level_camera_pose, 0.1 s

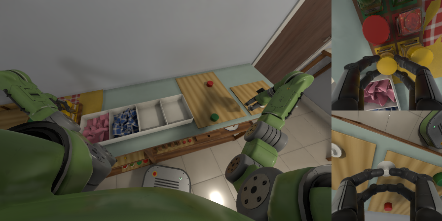R 536 585 410, -13 98 18, -82 0 -57, 8, tips 18 -12 130, 18 12 130, -18 6 127, -18 -6 128. L -605 557 333, 0 100 -1, 0 1 100, 29, tips 21 22 145, 18 -23 145, -18 -20 145, -18 22 145. Base. Head 9 57. Camera 663, 0 84 54, 100 0 0
R634646353487598518418500443008t500500500i500500500m500500500r500500500 L349639333500600499500501600029t500500500i500500500m500500500r500500500 B500500500 E500500

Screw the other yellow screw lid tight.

R634646353487598518418500443000t500507495i500488493m500494497r500506496 L349639333500600499501501600014t500498500i500504500m501503500r501496499 E501500
